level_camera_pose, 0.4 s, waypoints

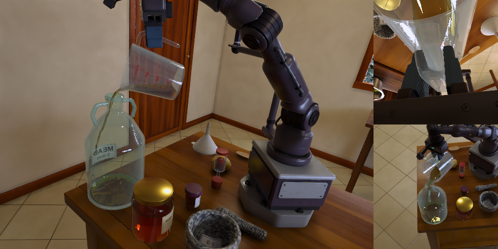R -78 63 669, 10 100 2, -22 0 98, 22. Camera 532, 4 39 92, 100 -9 0
R480516417510600502478500598022

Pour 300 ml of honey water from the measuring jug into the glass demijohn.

R480515418512599503476500597000
